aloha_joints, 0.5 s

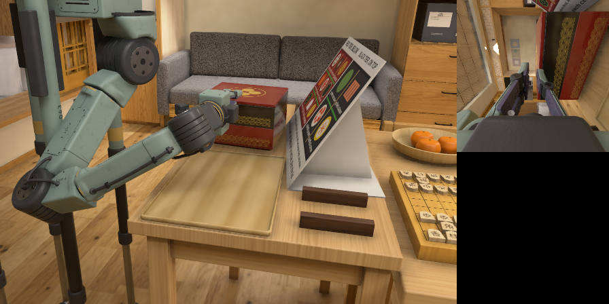R joints 118 45 -88 136 140 -80 32, 473 11 895, 8 100 -1, 0 -1 -100, 14. Torso joints 558. Base. Camera 660 -908 1133, -19 91 -37, 98 21 2
[2.066, 0.791, -1.531, 2.374, 2.445, -1.399, 0.565, 0.12, 0.558, 0.000, 0.000, 0.000]

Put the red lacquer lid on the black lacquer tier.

[2.022, 0.875, -1.346, 2.229, 2.610, -1.525, 0.558, 0.58, 0.557, 0.000, 0.000, 0.000]
